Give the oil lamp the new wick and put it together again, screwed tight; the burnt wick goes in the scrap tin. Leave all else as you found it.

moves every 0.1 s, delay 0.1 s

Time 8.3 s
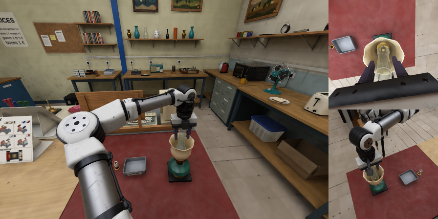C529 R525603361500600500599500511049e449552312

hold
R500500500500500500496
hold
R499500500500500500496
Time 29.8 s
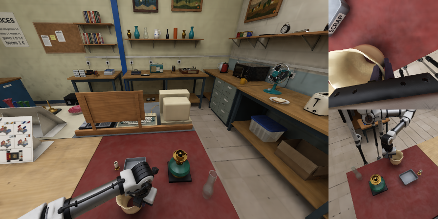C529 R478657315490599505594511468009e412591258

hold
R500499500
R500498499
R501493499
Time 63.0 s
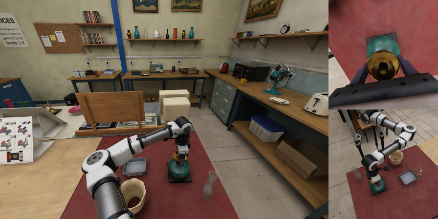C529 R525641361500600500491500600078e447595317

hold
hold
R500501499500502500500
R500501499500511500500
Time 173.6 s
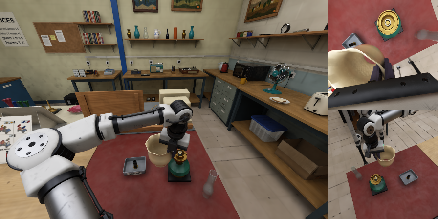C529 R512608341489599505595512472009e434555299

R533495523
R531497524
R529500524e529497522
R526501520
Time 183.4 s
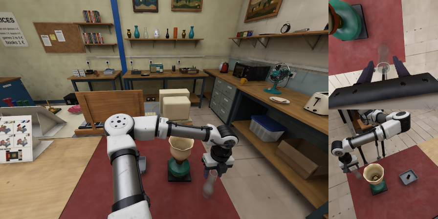C529 R557633331500600500599500511054e468564327

R500510500
R499505499
R499502499500500500503
hold
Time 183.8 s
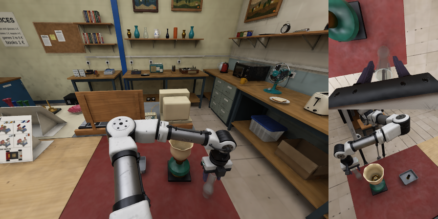C529 R557637331500600500599500511054e468565327

hold
hold
hold
R500500500500500500496
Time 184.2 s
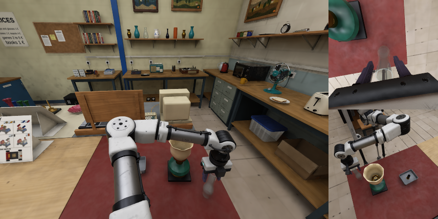C529 R557637331500600500599500511057e468565327

hold
hold
R501500499
R502500499500500500496
hold
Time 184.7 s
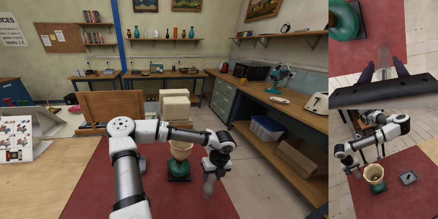C529 R557637330500600500599500511049e468565327

R500500500500500500496
hold
R500500499500500500496
hold
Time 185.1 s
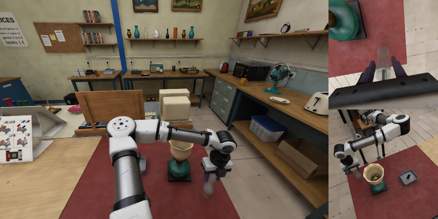C529 R557637330500600500599500511041e468565328

R500500500500500500496
hold
R500500500500500500496
hold
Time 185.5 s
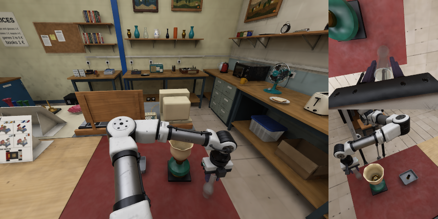C529 R557637330500600500599500511035e468565328

R500500500500500500496
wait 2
R501497500
R501494500
R501490500
R501486500
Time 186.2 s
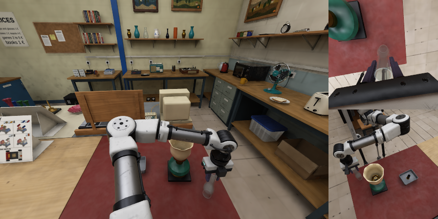C529 R558636330500600500599500511035e468565327

R502478500e501487497
R502471500
R501465500
R499462500
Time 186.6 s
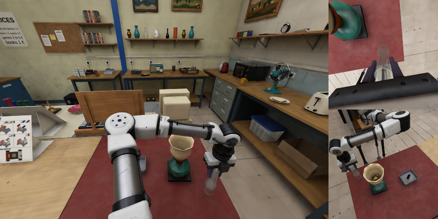C529 R558625330500600500599500511035e468559326

R499461500e499481494
R500461500
R500460499
R499460498e502499500
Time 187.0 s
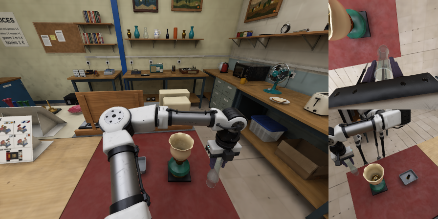C529 R558609330500600500599500511035e468552323

R499461499
R498463501
R495462504
R491462506
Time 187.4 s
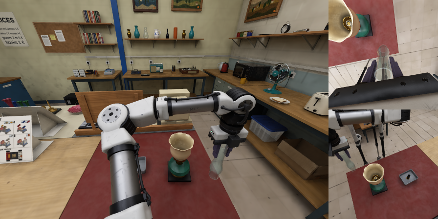C529 R557592330500600500599500511035e469549322

R489464509
R488466512
R487469514
R485473516
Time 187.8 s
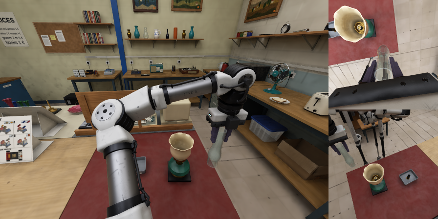C529 R552576334500600500599500511035e468545320

R480483521e491496493
R475492526e486495490
R471497527
R470497526
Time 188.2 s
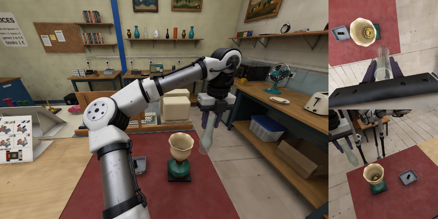C529 R543569344500600500599500511035e462544316

R471498527e487505495
R471499528
R475503524
R479508520
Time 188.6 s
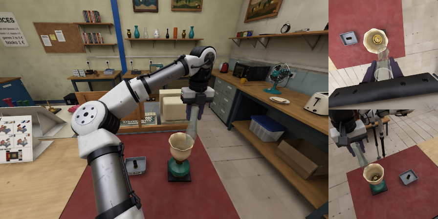C529 R530569356500600500599500511035e457547315

R486514514
R492518509
R497521504e493509500
R499523501
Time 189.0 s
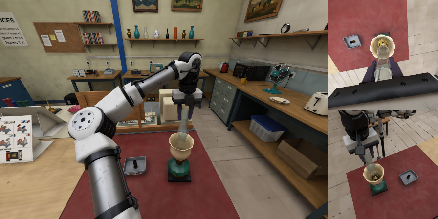C529 R525575361500600500599500511035e454551315

R500526500
R501526500
R501522501
R501517500
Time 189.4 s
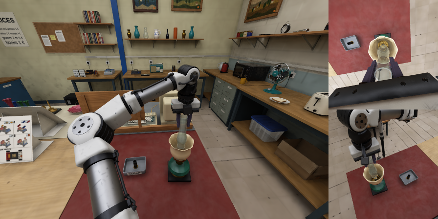C529 R525587361500600500599500511035e452557316

R501513500e497504499
R500510500
R499508500e497499498
R499507500e497496497
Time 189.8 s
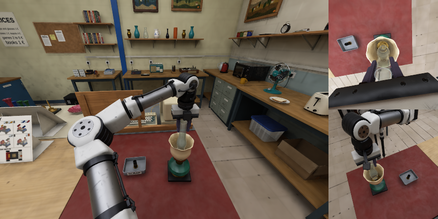C529 R525591361500600500599500511035e451558316

R499506500
R500505500
hold
hold
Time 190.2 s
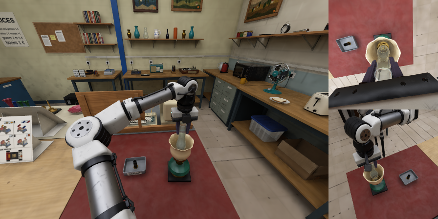C529 R525595361500600500599500511035e450558315

hold
R500501500
R499502500
R499503500
R499504500
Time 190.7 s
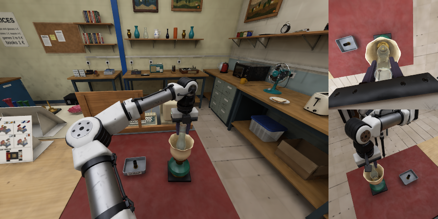C529 R525596361500600500599500511035e450558315

R500504500
R500504500
R500505500
R500505501
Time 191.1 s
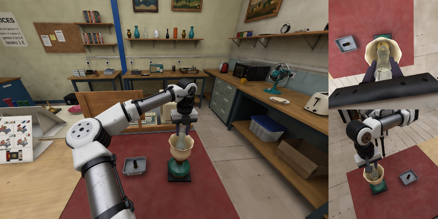C529 R525597361500600500599500511035e450559315

R500506500
R500506499
R500506499
R500505500
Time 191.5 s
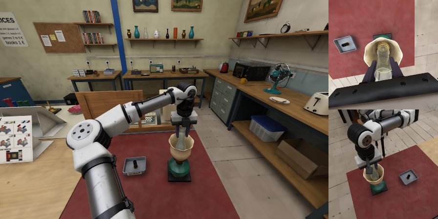C529 R525600361500600500599500511035e449561316

R500504500
R500504499
R500504499
R500503500
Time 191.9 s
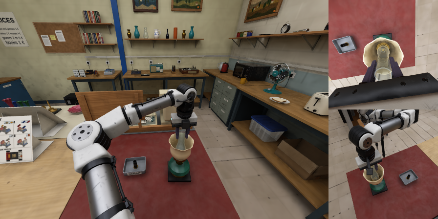C529 R525602361500600500599500511035e449562316

R500502500
R500502500
R501503500
R501504501e500498499
hold
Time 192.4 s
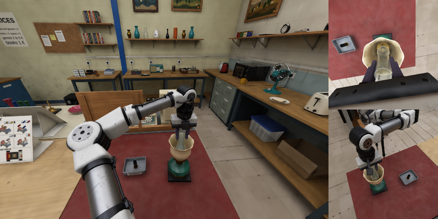C529 R525603361500600500599500511035e449563316

hold
hold
R500502500
R500501500500500500522
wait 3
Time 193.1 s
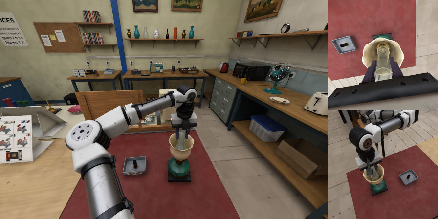C529 R525603361500600500599500511035e449561316

hold
hold
R500499500
R500495500
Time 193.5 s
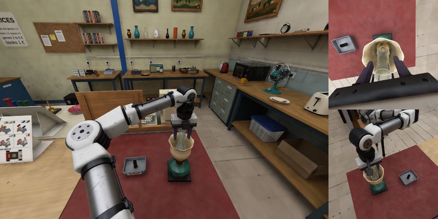C529 R525603361500600500599500511057e449561316

R500489501
R500482500
R500477499500500500505
R500475499
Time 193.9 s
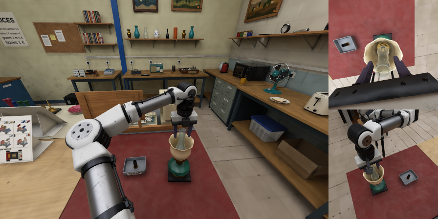C529 R525597361500600500599500511057e450558315

R499475499500500500503
R499475500e504486497
R498475500500500500506
R495476497
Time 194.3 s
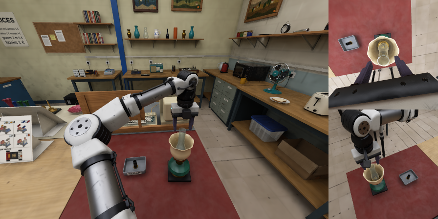C529 R524586361500600500599500511062e452553314

R490478494500500500523
R483481489
R476484485500499500511
R471489482e478497479
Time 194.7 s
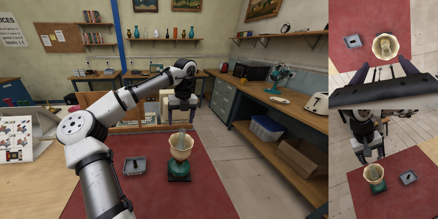C529 R519577358500600500599500511088e447550309

R468494481499500500504
R466496480e474498473
R466497480500500500505e475490466
R466496480
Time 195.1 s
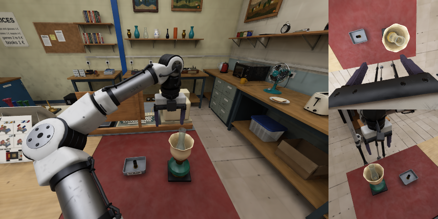C529 R507574350500600500599500512092e439550301

R465496479499500501505e478501469
R465498479e480500467
R466498479500500500505e481494460
R467498480500500500500
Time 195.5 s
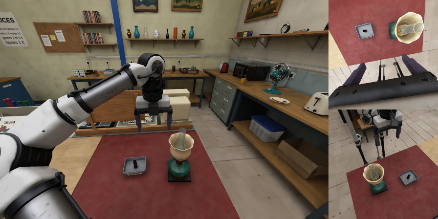C529 R492573341500600500599500512102e429549286

R468497482499500500503e486502469
R473499486e490498470
R481499489e495491473
R490499493
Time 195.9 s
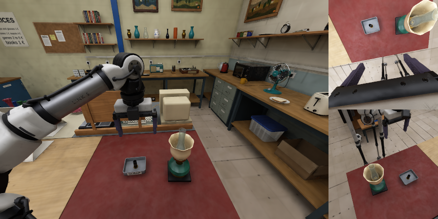C529 R478572334500600500599500512110e423548271

hold
hold
hold
hold
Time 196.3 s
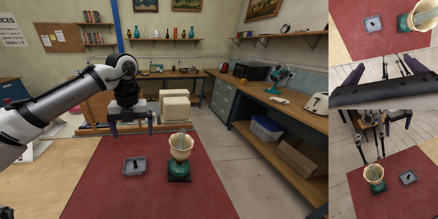C529 R476572332500600500599500512110e422547267

hold
hold
hold
hold
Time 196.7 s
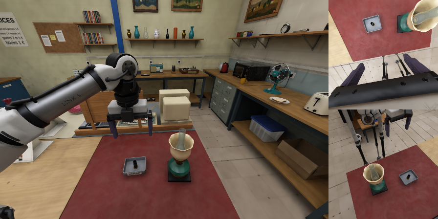C529 R476572332500600500599500512110e422547267

hold
hold
hold
hold
